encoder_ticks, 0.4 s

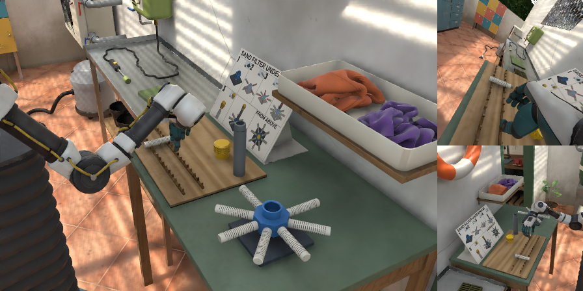R joints 28 17 92 58 -95 -45, 521 -200 121, -1 18 -98, 49 86 15, 36, tips 15 21 124, 21 73 126, 4 72 125, -13 73 122, -28 75 110. Torso joints 430. Base. Camera -153 -1169 832, 56 64 -53, 75 -67 -1
2370,2238,3092,2708,963,1535,36,15,21,124,21,73,126,4,72,125,-13,73,122,-28,75,110,430,0,0,2048

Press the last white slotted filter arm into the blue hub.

2460,2041,2944,2559,916,1445,36,15,21,124,21,73,126,4,72,125,-13,73,122,-27,75,110,430,0,0,2048
